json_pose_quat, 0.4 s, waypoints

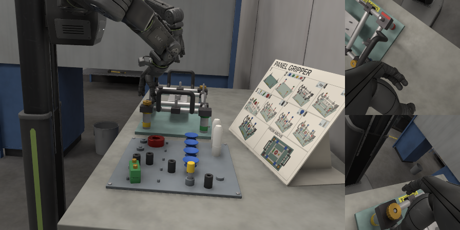R 299 -179 120, 1 0 -100, -41 91 0, 81, tips 12 -11 103, 20 89 104, 5 90 105, -8 34 55, -18 33 50. L 452 347 203, 29 66 -69, 9 70 71, 32, tips 12 -17 104, 20 -61 106, 5 -62 105, -8 -34 55, -18 -33 50. Base. Camera 280 -1235 364, 10 96 -28, 100 -9 5
{"right": {"position": [0.299, -0.179, 0.120], "rotation": [0.003, -0.211, 0.978, 0.001], "gripper": 0.081, "thumb": [0.012, -0.011, 0.103], "index": [0.020, 0.089, 0.104], "middle": [0.005, 0.090, 0.105], "ring": [-0.008, 0.034, 0.055], "little": [-0.018, 0.033, 0.050]}, "left": {"position": [0.452, 0.347, 0.203], "rotation": [0.120, 0.099, 0.915, 0.373], "gripper": 0.032, "thumb": [0.012, -0.017, 0.104], "index": [0.020, -0.061, 0.106], "middle": [0.005, -0.062, 0.105], "ring": [-0.008, -0.034, 0.055], "little": [-0.018, -0.033, 0.050]}, "base": [0.000, 0.000, 0.000]}

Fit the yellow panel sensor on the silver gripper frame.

{"right": {"position": [0.308, -0.218, 0.195], "rotation": [0.004, -0.135, 0.991, 0.000], "gripper": 0.053, "thumb": [0.012, 0.010, 0.104], "index": [0.020, 0.073, 0.106], "middle": [0.005, 0.073, 0.105], "little": [-0.017, 0.033, 0.050]}}
